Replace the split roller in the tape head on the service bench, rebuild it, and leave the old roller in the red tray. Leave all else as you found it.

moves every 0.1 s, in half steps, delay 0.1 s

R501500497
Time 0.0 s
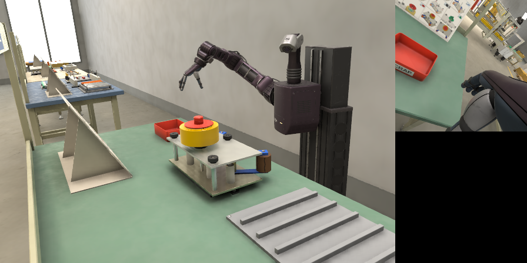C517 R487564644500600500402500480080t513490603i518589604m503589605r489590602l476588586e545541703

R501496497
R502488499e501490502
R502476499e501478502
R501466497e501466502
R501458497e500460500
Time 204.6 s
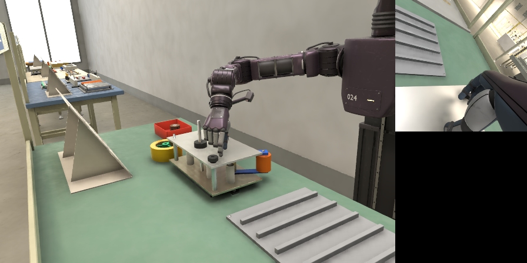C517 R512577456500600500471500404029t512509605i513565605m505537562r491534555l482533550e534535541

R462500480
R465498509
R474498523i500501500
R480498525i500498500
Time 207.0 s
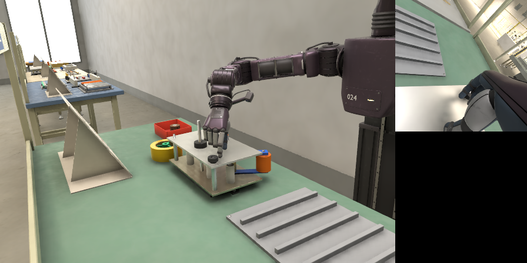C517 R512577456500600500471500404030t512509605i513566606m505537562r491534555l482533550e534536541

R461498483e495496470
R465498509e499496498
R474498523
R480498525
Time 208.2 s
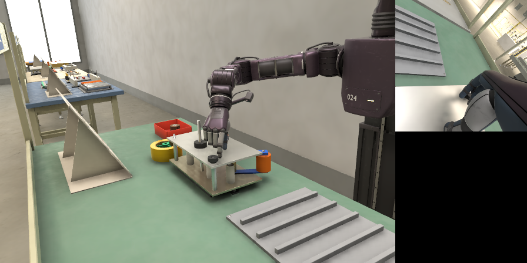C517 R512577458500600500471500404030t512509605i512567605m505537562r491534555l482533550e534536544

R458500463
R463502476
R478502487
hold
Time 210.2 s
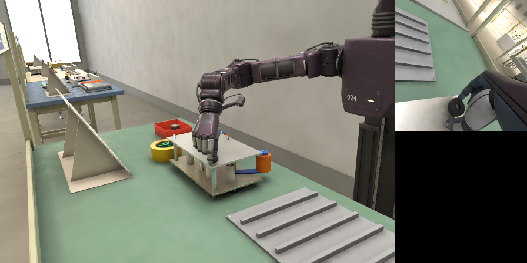C517 R504577449500600500471500404019t512516605i513560605m505537562r491534555l482533550e533536534

Rt500505500i500495500
Rt500505500i500499500
Rt500501500i500498500
Rt501508498i502490498m500500499l500500499
Rt502516495i503482494m500500497r500500497l500500498
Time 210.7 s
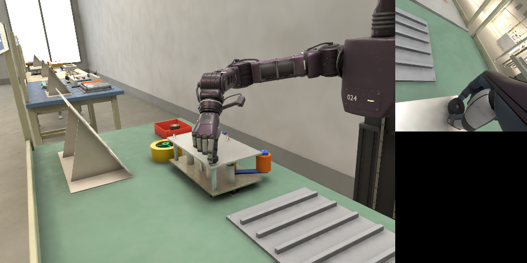C517 R504577449500600500471500404013t513521605i513557606m505537562r491534555l482533550e533536534

Rt502521493i504477492
R502498499500512500500m500500497l501500498
R504498499500534500500t501521493m500500497r500500498l501500498e499488503
R504498499501550502500r500500498
R504498499501558502500t503521493m500500497r500500498l500500498
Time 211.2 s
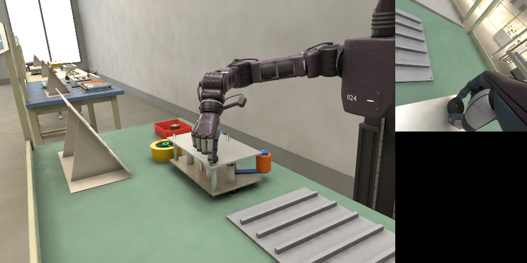C517 R503577449501600500456500410011t511522604i516555606m506537558r492534552l483533547e533535534

R502498499500558500500t506520494r500500498l500500498
R502498499500558500500t508520494m500500498r500500498
R502498499500558500500t509521493m500500498r500500498l500500498
R504498499500558500500e498480473
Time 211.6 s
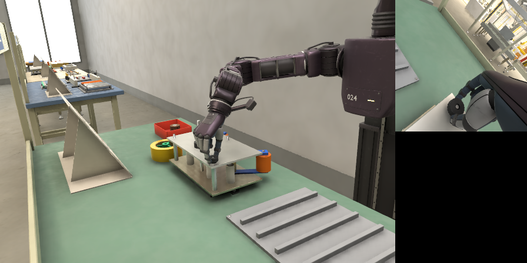C517 R504577449500600500424500435011t510522604i517555606m506537555r492534550l482533545e533534531

R504498499500558500500
R503498497500558500500t508521493m500501499r500501499l500501499e499458458
R503498497500558500500
R503498497502558499500t510522493
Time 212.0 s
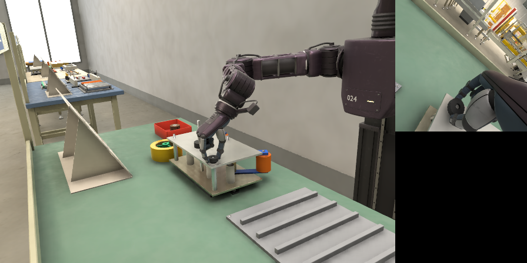C517 R503577449500600500404500472011t510522604i517554606m506537553r492534548l482533544e533528523

R505500496502558499500e512430437
R503498497502558499500t512522493r500501499l500501499e519420433
R503498497500548500500e520442445
R503498497500526500500t514522493
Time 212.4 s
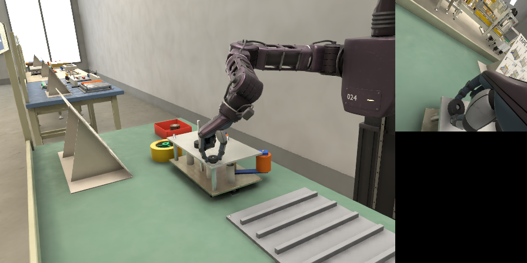C517 R504577449500600500401500512011t509522604i517554606m506538553r492535547l482534543e535515511

hold
R502498499
hold
Rt511517495i499483494r500501500
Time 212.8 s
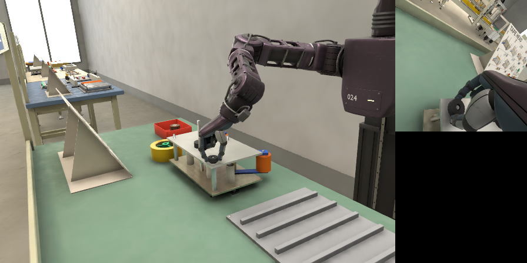C517 R504577449500600500402500518011t509522604i517554606m506538553r492535547l482535542e536514510

Rt504506499i499495499e503492497
R503496497500500500500t500499500i500501500r500499500
R503496497500496500500t500497500i501503500r500499500e504486499
R502500499500488500500t501495500i501505500e501486504
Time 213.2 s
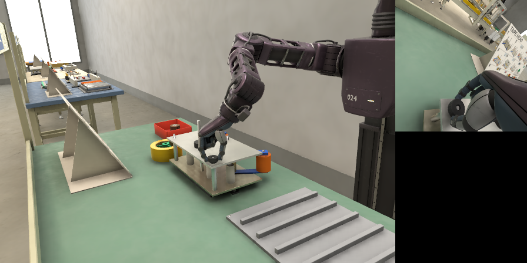C517 R503577449501600500401501517015t508519604i517556606m506538553r492535547l482535542e536512510

R504500500500478500500t503486500i499515500m500499504r500499503l501498502
R503500501500470500500t504488500i497512500m500499506l500499504
R502498499500464500500t503493500i496508500m500499506r500499506l500499503
R502498499500462500500t502499500m500500505l500500505
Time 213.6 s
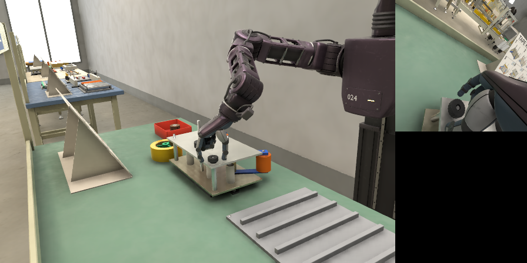C517 R504578449501600500400501497032t512508605i515569606m506536558r492534551l482533546e535511514

R504498499500462500500i498501499
R504498499500462500500t500501500m500500502r500500502
R502498499500462500500
R503500501500464500500m500500501r500500502l500500501
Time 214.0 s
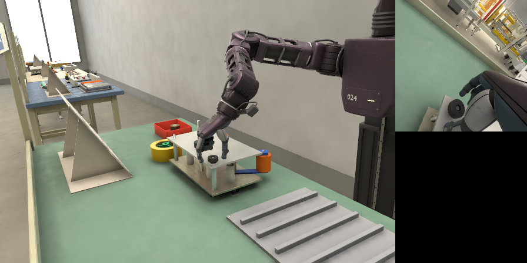C517 R503577449501600501405501469032t513508605i513570605m506536562r492534554l482533549e534512521

R504500500498464501500
R504498499498462501500
R502498499500462500500
R502498499500462500500
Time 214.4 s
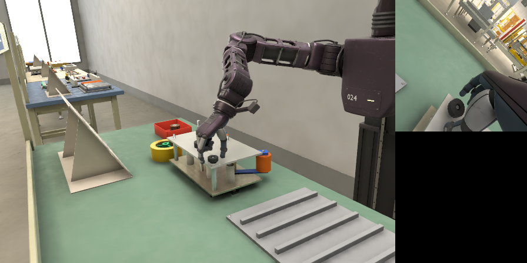C517 R504577449500600500417500445032t512508605i513570605m505536562r492534556l482533550e534513526

R502498499500462500500
R502500499500462500500
R502500499500462500500e499504515
R504500499500462500500
